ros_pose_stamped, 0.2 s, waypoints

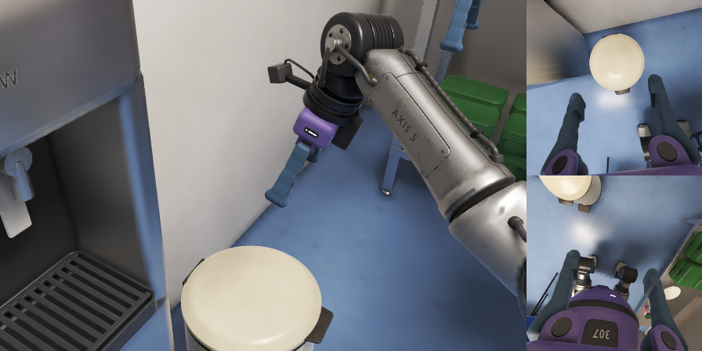R 444 30 796, 0 0 -100, 0 -100 0, 100. L 570 306 649, 31 2 -95, 8 -100 0, 100. Camera 338 811 1050, 39 -70 -59, -86 -51 3
right_pose: {position: {x: 0.4437, y: 0.0299, z: 0.7963}, orientation: {x: -1.000, y: 0.000, z: 0.000, w: 0.000}}
right_gripper: {position: 0.1000}
left_pose: {position: {x: 0.5703, y: 0.3064, z: 0.6494}, orientation: {x: -0.987, y: -0.041, z: -0.157, w: 0.006}}
left_gripper: {position: 0.0998}

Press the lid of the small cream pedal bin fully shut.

finished: true
